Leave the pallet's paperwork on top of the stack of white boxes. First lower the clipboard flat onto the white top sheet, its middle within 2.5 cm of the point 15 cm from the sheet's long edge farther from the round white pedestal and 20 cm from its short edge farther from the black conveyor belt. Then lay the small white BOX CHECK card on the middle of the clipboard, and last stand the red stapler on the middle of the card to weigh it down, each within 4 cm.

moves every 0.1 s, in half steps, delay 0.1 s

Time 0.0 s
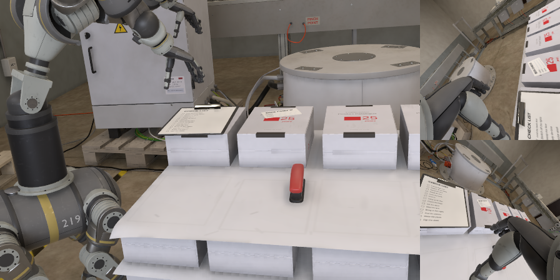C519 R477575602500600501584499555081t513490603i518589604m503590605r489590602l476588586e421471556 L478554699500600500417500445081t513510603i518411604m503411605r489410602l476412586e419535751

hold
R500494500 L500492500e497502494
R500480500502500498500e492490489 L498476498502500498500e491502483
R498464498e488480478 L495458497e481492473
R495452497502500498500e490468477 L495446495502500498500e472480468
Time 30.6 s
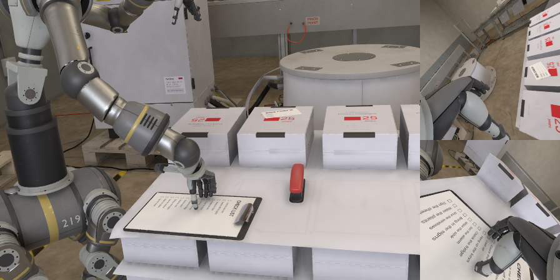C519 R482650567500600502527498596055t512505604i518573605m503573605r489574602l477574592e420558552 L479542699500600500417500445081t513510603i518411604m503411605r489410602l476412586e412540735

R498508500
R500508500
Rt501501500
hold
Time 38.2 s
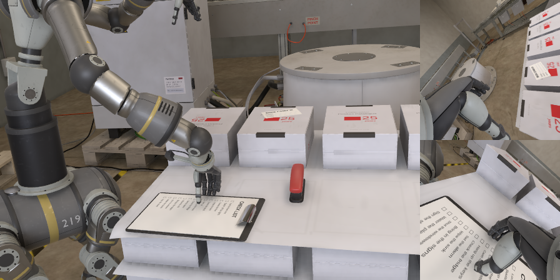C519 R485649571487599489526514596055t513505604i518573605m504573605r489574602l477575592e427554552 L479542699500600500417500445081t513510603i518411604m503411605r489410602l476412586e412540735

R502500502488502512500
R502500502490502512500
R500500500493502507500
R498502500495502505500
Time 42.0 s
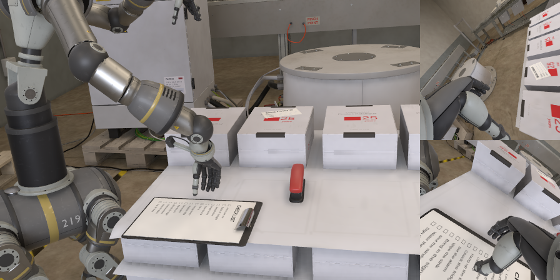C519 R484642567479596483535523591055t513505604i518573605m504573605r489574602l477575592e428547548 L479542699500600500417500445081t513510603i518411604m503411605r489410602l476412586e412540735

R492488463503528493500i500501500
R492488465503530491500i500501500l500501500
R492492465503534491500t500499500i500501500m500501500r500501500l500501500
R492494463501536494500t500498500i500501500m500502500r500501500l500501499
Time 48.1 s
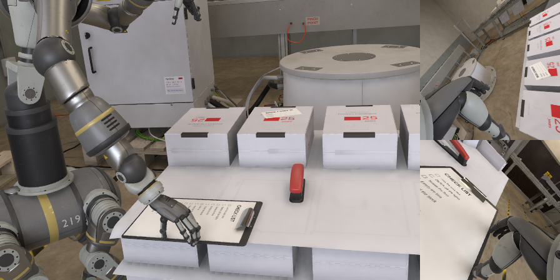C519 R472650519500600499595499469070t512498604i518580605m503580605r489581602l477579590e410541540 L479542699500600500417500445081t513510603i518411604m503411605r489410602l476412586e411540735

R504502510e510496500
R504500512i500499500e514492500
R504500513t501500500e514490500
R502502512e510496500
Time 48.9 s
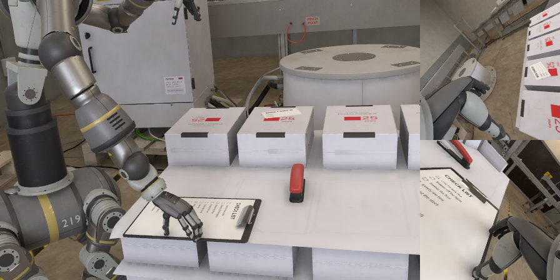C519 R473650523501600499595499469070t512498604i517581605m503581605r489581602l477580590e414539540 L478542699500600500417500445081t513510603i518411604m503411605r489410602l476412586e412540735

R502500512i501500500
R502500512
R502500512
R504500510
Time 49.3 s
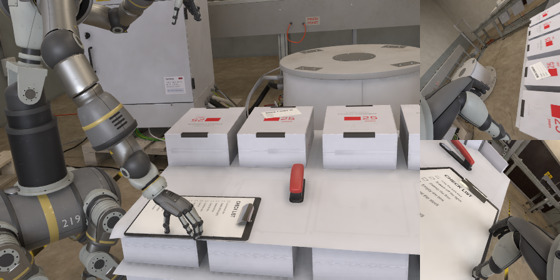C519 R473650526500600499595499469070t512498604i518581605m503581605r489581602l477580590e416538540 L479542699500600500417500445081t513510603i518411604m503411605r489410602l476412586e412541735

R504500512i499500500
R502500512m501500500
R500500512
R502498510
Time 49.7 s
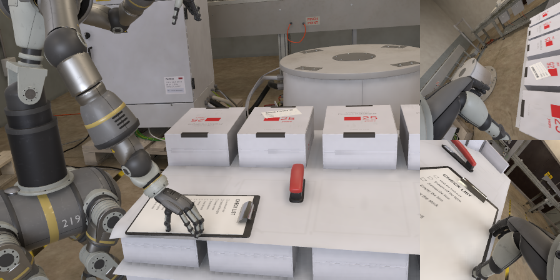C519 R474650528500600499595499469070t513498604i517581605m503581605r489581602l477580590e418537540 L479542699500600500417500445081t513510603i518411604m503411605r489410602l476412586e412541735

R502500510m501499500
R501500508
R501500508
hold
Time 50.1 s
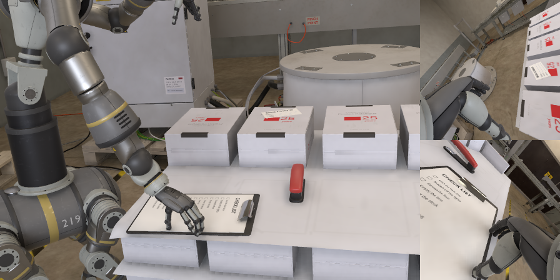C519 R474650530500600499595499469070t513498604i517581605m504581605r489581602l477580590e419536540 L479542699500600500417500445081t513510603i518411604m503411605r489410602l476412586e412541735

R501500504
hold
hold
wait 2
R501500504
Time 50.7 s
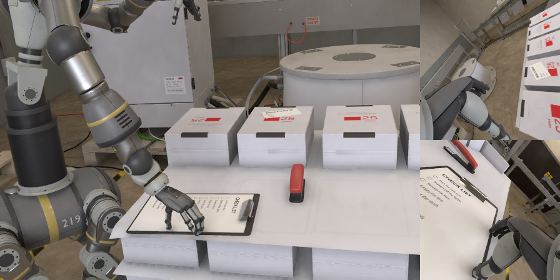C519 R474650530500600499595499469070t513498604i517581605m503581605r489581602l477580590e420536540 L479542699500600500417500445081t513510603i518411604m503411605r489410602l476412586e412541735

R501500506
R503500508
R504500510
R504500512
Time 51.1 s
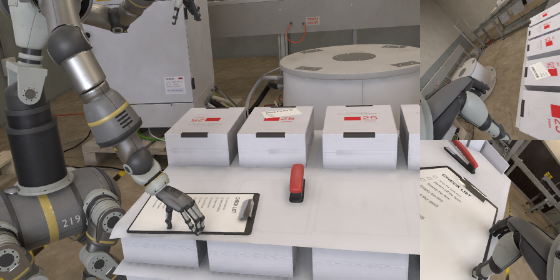C519 R474650531500600499595499469070t513498604i517581605m503581605r489581602l477580590e420536540 L479542699500600500417500445081t513510603i518411604m503411605r489410602l476412586e412541735

R504502512
R504502510500500500500
R501502508
R500500500500500500500
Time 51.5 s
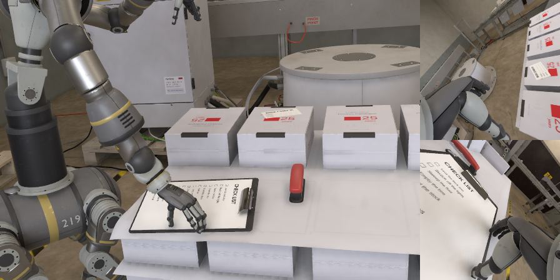C519 R476649533501600499595498468073t511497604i516583604m504580605r489581602l477580590e421535541 L478542699500600500417500445081t513510603i518411604m503411605r489410602l476412586e412540735

R496510501i502496501m499500500
Rt503501501i502496501
hold
Ri501500500
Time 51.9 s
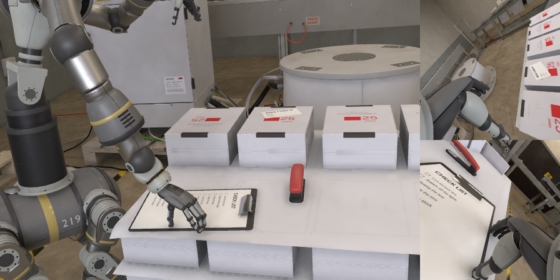C519 R475650533501600499595499469070t513498605i517580605m503580605r489581602l477580590e422535541 L479542699500600500417500445081t513510603i518411604m503411605r489410602l476412586e412541735

Ri500501500
hold
hold
Rt500500499
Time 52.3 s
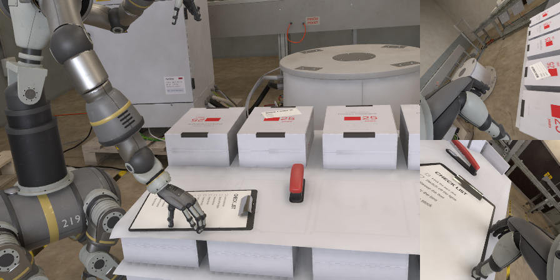C519 R475650533501600499595499469070t513498605i518581605m503580605r489581602l477580590e421535541 L479542699500600500417500445081t513510603i518411604m503411605r489410602l476412586e412541735

hold
hold
hold
hold
hold
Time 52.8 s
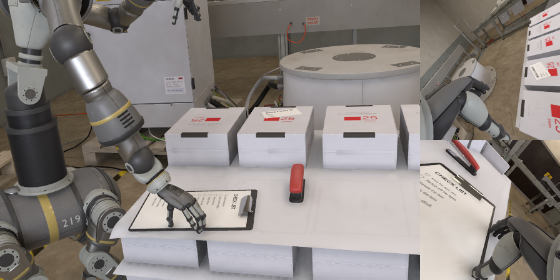C519 R475650533501600499595499469070t513498604i518581605m503580605r489581602l477580590e421536541 L479542699500600500417500445081t513510603i518411604m503411605r489410602l476412586e412541735

Rt500500501
Ri500499500
hold
Rt500501500
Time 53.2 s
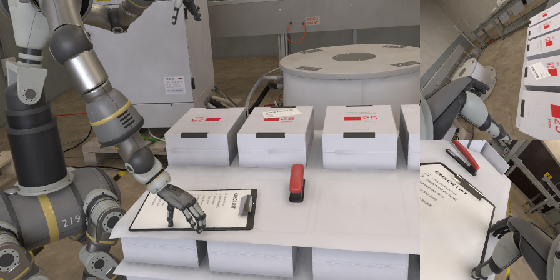C519 R475650533501600499595499469071t513497605i518581605m503580605r489581602l477580590e421535541 L479542699500600500417500445081t513510603i518411604m503411605r489410602l476412586e412541735

hold
hold
hold
hold
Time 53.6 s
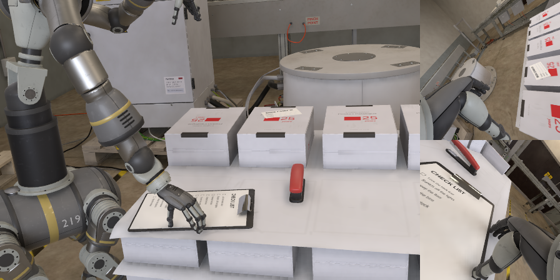C519 R475650533501600499595499469071t513498604i518581605m503580605r489581602l477580590e421535541 L479542699500600500417500445081t513510603i518411604m503411605r489410602l476412586e412541735

hold
hold
hold
hold
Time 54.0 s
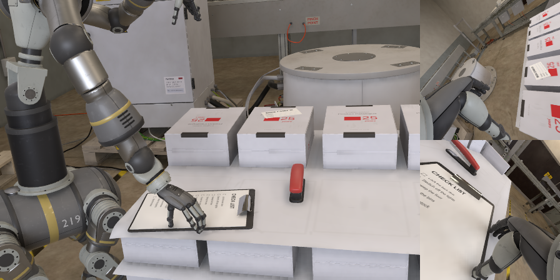C519 R475650533501600499595499469070t513498604i518581605m503580605r489581602l477580590e421535541 L479542699500600500417500445081t513510603i518411604m503411605r489410602l476412586e412541735

hold
hold
hold
hold
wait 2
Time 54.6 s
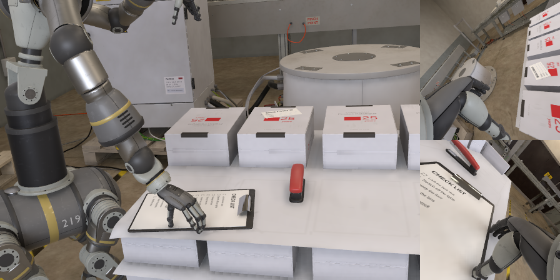C519 R475650533501600499595499469070t513498604i518581605m503580605r489581602l477580590e421536541 L479542699500600500417500445081t513510603i518411604m503411605r489410602l476412586e412541735

hold
hold
hold
hold
hold
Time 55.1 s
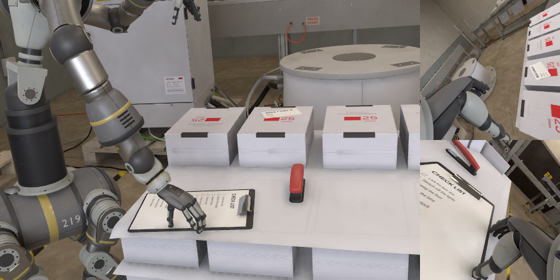C519 R475650533501600499595499469071t513498604i518581605m503580605r489581602l477580590e421536541 L479542699500600500417500445081t513510603i518411604m503411605r489410602l476412586e412541735

hold
hold
hold
hold
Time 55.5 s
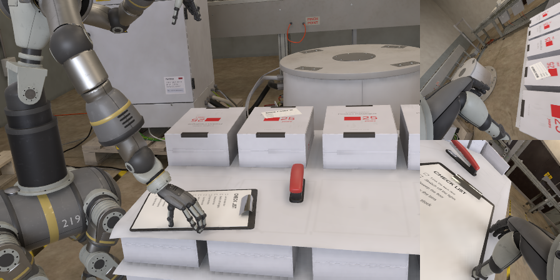C519 R475650533501600499595499469070t513498604i518581605m503580605r489581602l477580590e421536541 L479542699500600500417500445081t513510603i518411604m503411605r489410602l476412586e412541735

hold
hold
hold
hold
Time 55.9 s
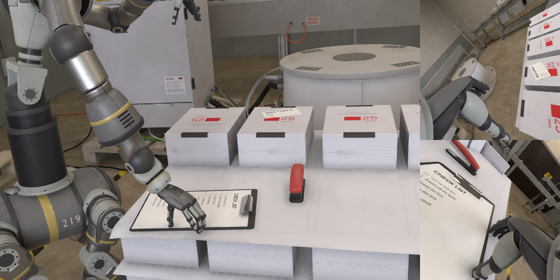C519 R475650533501600499595499469070t513498604i518581605m503580605r489581602l477580590e421535541 L479542699500600500417500445081t513510603i518411604m503411605r489410602l476412586e412541735

hold
hold
hold
hold
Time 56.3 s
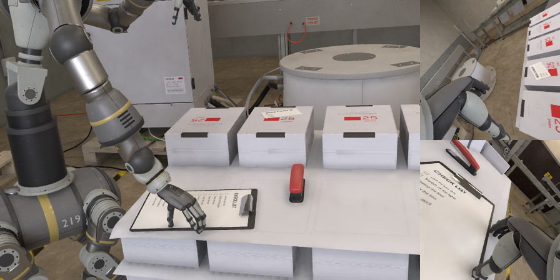C519 R475650533501600499595499469070t513498604i518581605m503580605r489581602l477580590e421535541 L479542699500600500417500445081t513510603i518411604m503411605r489410602l476412586e412541735

hold
hold
hold
hold
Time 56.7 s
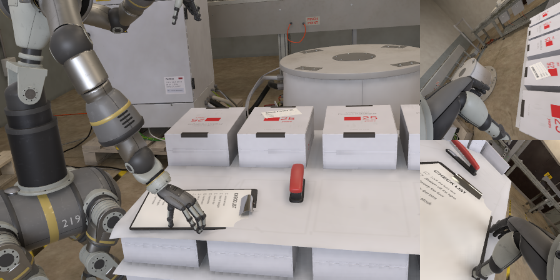C519 R475650533501600499595499469070t514498605i518581605m503580605r489581602l477580590e421535541 L479542699500600500417500445081t513510603i518411604m503411605r489410602l476412586e412541735

hold
R500502500500500502500
Re515496504
Re525492506
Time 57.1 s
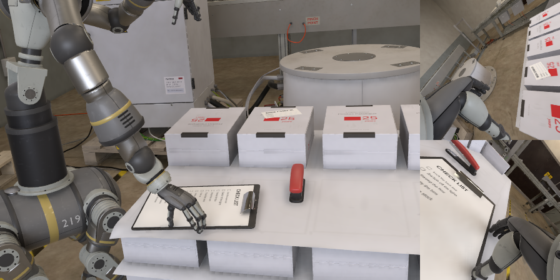C519 R475650533500600499595500468071t513498604i518581605m503580605r489581602l477580590e422535541 L478542699500600500417500445081t513510603i518411604m503411605r489410602l476412586e412541735

Re532490509
Re534490511
Re532492511
Re528496510
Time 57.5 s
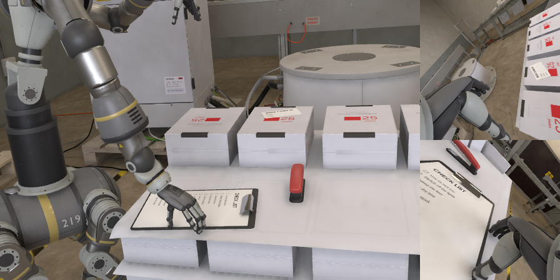C519 R475651533500600500595500469071t512498604i518581605m503580605r489581602l477580590e428533542 L478542699500600500417500445081t513510603i518411604m503411605r489410602l476412586e412540735

Re526496510
Re520494509
Re520498509
Re518498509
